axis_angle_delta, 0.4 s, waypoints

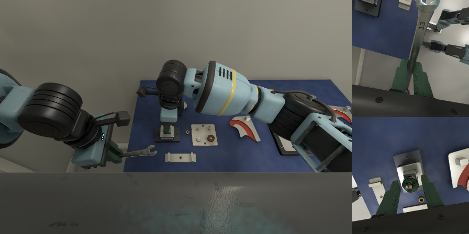R 423 33 82, 0 12 -99, 100 0 0, 38. L 278 160 143, 1 -21 -98, -100 -7 0, 12. Base. Head 0 54. Camera 114 0 551, 59 0 -81, 0 -100 0

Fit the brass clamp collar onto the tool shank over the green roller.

right position: 0.0 -0.5 2.7
left position: 0.0 0.0 0.0; gripper: 0.0
head: 0.0 -0.1
